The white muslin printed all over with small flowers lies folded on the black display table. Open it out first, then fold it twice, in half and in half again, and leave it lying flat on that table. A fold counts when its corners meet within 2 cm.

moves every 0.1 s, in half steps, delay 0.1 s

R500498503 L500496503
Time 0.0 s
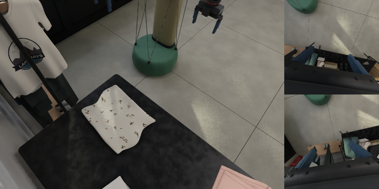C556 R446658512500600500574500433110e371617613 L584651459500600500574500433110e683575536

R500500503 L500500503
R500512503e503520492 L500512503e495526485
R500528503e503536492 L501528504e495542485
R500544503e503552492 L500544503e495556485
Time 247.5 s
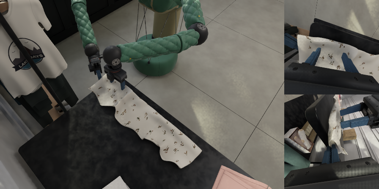C556 R448710412534523409508403479003e397666582 L472701401500600500579500439069e581662466

L502516506
L506520510
L510514515
L514508517
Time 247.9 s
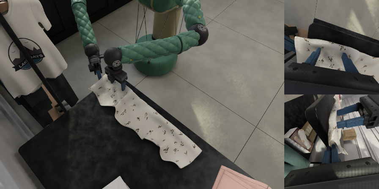C556 R448710412534523409508403479003e397666582 L473705403500600500579500439069e583664466

L516504518
L514504519
L516504521
L516504521
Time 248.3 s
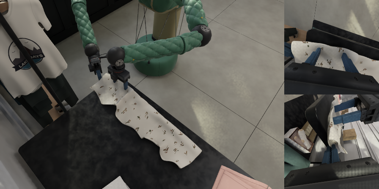C556 R448710412534523409508403479003e397666582 L476707406500600500579500439069e588666466

L516502518
L508500512
hold
hold
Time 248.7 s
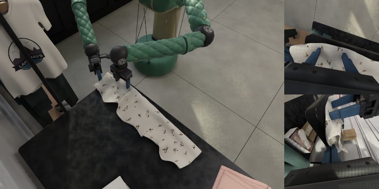C556 R448710412533523409508403478003e397665581 L478708408500600500579500439069e590666466

hold
hold
hold
hold
hold
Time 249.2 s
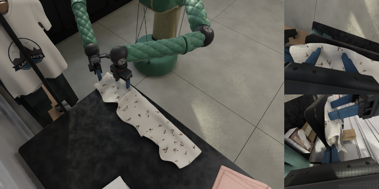C556 R448709412534522408508403479003e397666582 L478708408500600500579500439069e590666466

hold
L504498507
L505498509
L507500508
L505502506
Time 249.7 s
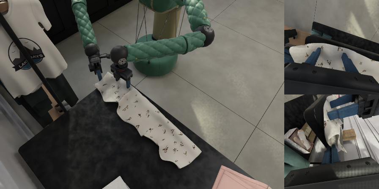C556 R448709411534522408507402479003e397667582 L479708409500600500579500439069e591667466

hold
R502498506500500500517
R502506506
R501512510500500500523
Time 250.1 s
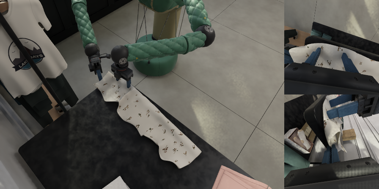C556 R448709412534522408507402479004e397668582 L479708409500600500579500439069e592667467

R501510510
R499500514
R494500529498494501500 L501502504
R484498546498486501518
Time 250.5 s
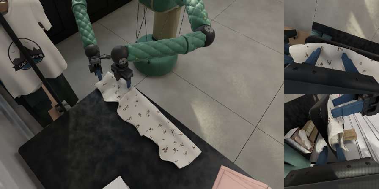C556 R448712413534522409508402479026e395672584 L479708409500600500579500439069e592667467

R476500558500478500500e487668556
R479490558500472500520e502648546 Le485502497
R495482552500470500500e514610528
R511476541499472498516e520572511
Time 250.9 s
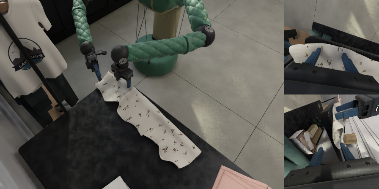C556 R444712424548523415511403480064e391696595 L479708409500600500579500439069e592666466

R526466527499478498500e522536494 L501502502
R536466514500484500500
R535472501
R528484492
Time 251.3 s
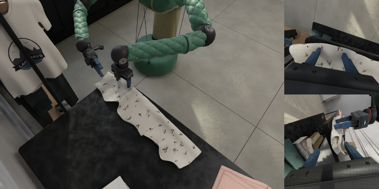C556 R449706428560523423514403482080e392698595 L479708409500600500579500439069e592666466

R518494493 L500502503
hold
R500496503
hold
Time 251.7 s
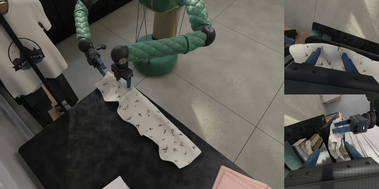C556 R452706427560523423514403482080e393698593 L479708409500600500579500439069e592666466

R501494502
R510496494
R521498484497500500496
R525498481
R524500482500500500480
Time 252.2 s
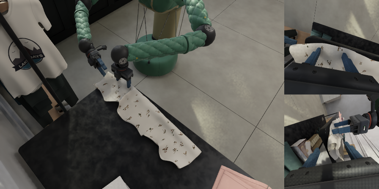C556 R455706424560522423514402483080e397699590 L479708409500600500579500439069e592666466

R516498488
R510502496500500500485
R508502503
R509502508500500500485
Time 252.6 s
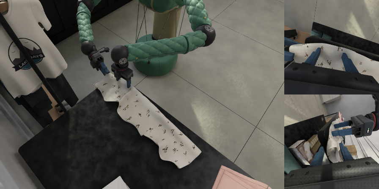C556 R458707422560522423514402483045e399699588 L479708409500600500579500439069e592666466

R509502511
R509502511500500500490
R508502509500500500490
R511500509500500500490e510506494
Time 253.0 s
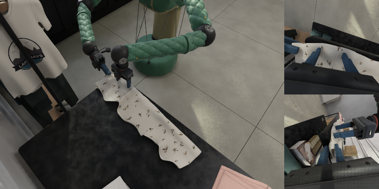C556 R459708423560522423514403482021e398700589 L479708409500600500579500439069e592666466

R511496509500500500490
R509494508500500500490
R504494505500500500491
R500496503500500500494
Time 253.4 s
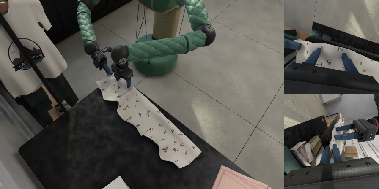C556 R461708424560522423514403482011e397698590 L479708409500600500579500439069e592666466

R500496503500500500495
hold
hold
hold
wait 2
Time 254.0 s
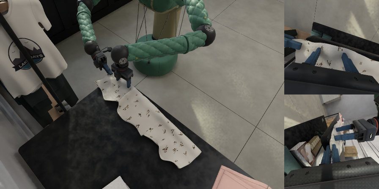C556 R461708424560522423513402482006e397699590 L479708409500600500579500439069e592666466

R498496504498500501510
R498498507498500501530
R497496508
R494494511500500500510
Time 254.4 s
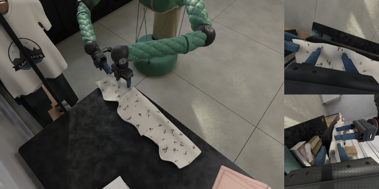C556 R461708425560522423514402483036e397699590 L479708409500600500579500439069e592666466

R491494513
R483492517500500500513
R464492526500502500500
R444490530500504500511e480508525
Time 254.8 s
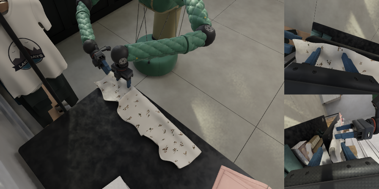C556 R457708428560522423514402483059e394699594 L479708409500600500579500439069e592666466

R430490508500506500500e492504509
R431486478500508500508
R437486454500508500500
R446486446500506500504
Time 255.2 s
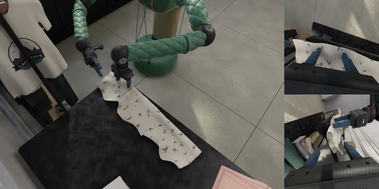C556 R443706425556522420513403482078e393698594 L479708409500600500579500439069e592666466

R457486447500504500500 L501502502
R469490452
R486492459
R505496469e549494455 L500502503
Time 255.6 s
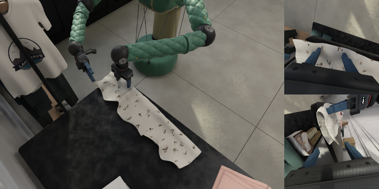C556 R436705414555522419512403481082e401697586 L479708409500600500579500439069e592666466

hold
R503494497
hold
hold
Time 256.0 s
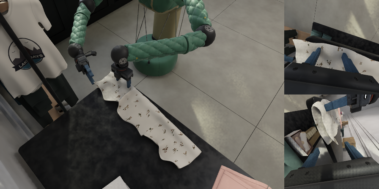C556 R437705412555522419512403482082e403696584 L479708409500600500579500439069e592666466

R514500485
R526502472
R536502466
R529500472500500500497 L501502502
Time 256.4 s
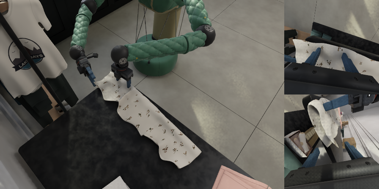C556 R441706407555522419512403482082e409696579 L479708409500600500579500439069e592666466

R523498480
R516496488 L500502503
R507496496498502501485
R501498504498502501467
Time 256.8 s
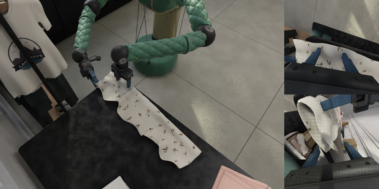C556 R445706403555522419512403482064e413696575 L479708409500600500579500439069e592666466

R498500507
R498498507500500500483
R497500508
R498496507500500500490
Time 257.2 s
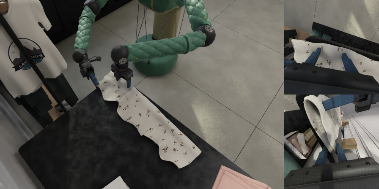C556 R444707404554522419513403482029e413696576 L479708409500600500579500439069e592666466

R497500508500500500490
R498502507500500500491
R498504507500500500491
R498502507500500500491
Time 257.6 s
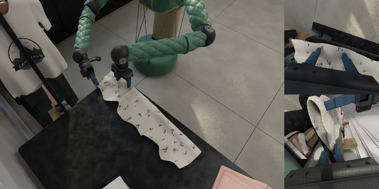C556 R444709405554522419513403481013e412697577 L479708409500600500579500439069e592666466

R497500505500500500494
R498498504500500500495
R500496503500500500495
hold
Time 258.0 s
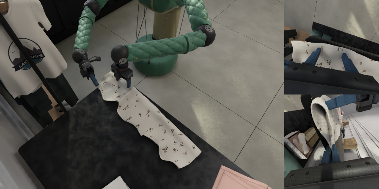C556 R444709405554522419512402482006e412698577 L479708409500600500579500439069e592666466

hold
L500498503
L500486503
L501470502
R501498504500500500490 L500450497
L504436489
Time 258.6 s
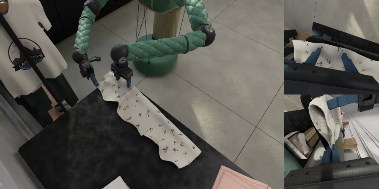C556 R444709405555522419512402482006e412698577 L479705409500600500579500439069e592664466

L507436465
L514446440500500503503
R500498503 L518468429505502512500e468490496
L521484429508502522505e479500497
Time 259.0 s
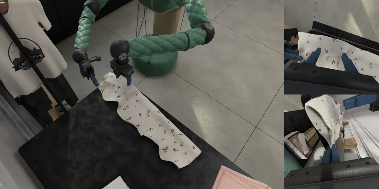C556 R444709405555522419512402482005e412698577 L481693400499600501579502439070e588660466

L522494428512502529500
L523498429512502532500
R501498504 L523498432512504532500
L522496434513504534500
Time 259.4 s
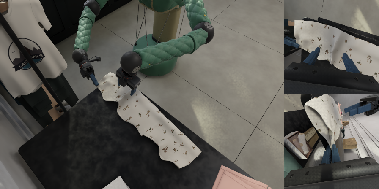C556 R444709405555522419512402482005e412698577 L486693385479597510575523438074e588662466

L514502446512502532500
L509508458509502526503
L506524474505500515500
L501540486
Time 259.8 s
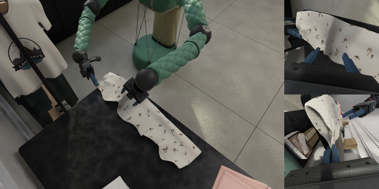C556 R444709405555522419512402482005e412698577 L489695374460590519567543440075e584666466

R500498503 L500540494498500501500
L500530497
L500514500
L500502503
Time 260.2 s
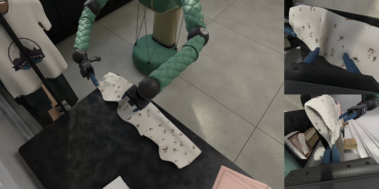C556 R444709405555522419512402482005e412698577 L489703372459589519567543439077e583669466

hold
L500500503
hold
R500498506 L500500503499500498500
R497498508 L498500504497500497500
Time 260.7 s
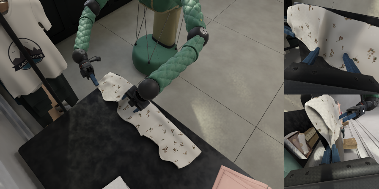C556 R444709405555522419512402482005e412698577 L489703372459590518567543439077e583669466

R491498511 L498502504493500492500
R489498512 L498504504491500489500e479492500
R488496513e506500495 L497506505487500488500
R489496515 L500506506484500485500
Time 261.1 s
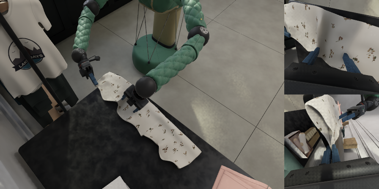C556 R442709407555522419512402482005e410699579 L489704372466593512570534437077e585667466

R488494513 L498508504484500482500
R491496513 L498508504484500482500
R491494511 L497508505486500483500
R495494510 L500506506487500488500
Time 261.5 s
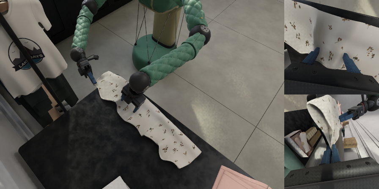C556 R440709409555522419512402482005e407698581 L488706372477597502573518434077e585665466

L500504506492500491500
hold
R500496503
L500498503
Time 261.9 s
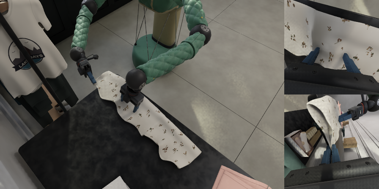C556 R439709409555522419512403482005e407698581 L488706372482598498574513433077e586665466

hold
L498498504500500500505
R498494504
R497494505 L495498507499500498509
R495494507 L495500510496500495500
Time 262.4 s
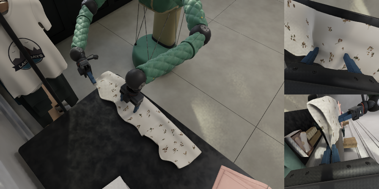C556 R439709409555522419512402482005e407698581 L488706372482598498574512433086e585665466

R497496508 L495504510493500492500
R497496508 L495504507491500492500
R495496507 L497504505491500492500
L498504504493500492500
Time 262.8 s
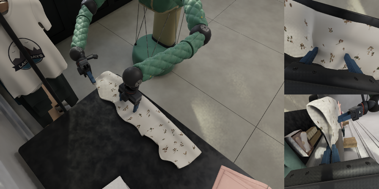C556 R438709410555522419512402482005e406699582 L487707373488599492574503433086e586664466

R498492504 L500502503495500494500
R501478504
R503460503
R506440500
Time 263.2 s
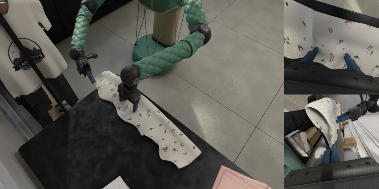C556 R438706410555522419512402482005e405697582 L487707373491599489574500433086e585664466

R509428498e510460478
R516416491e516450470
R521406484e525446465
R531408478e537448457
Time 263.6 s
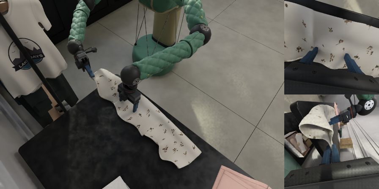C556 R441691408555522419512403482005e404686579 L487707373490599489574500433086e585664466

R537410473
R540422470
R540430470
R536446474
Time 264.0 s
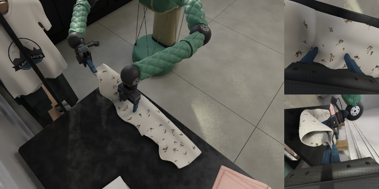C556 R449675401555522419512403481005e411676572 L487707373490599489574500433086e585664466

R530458479
R516478491 L498500504
R507486499
hold
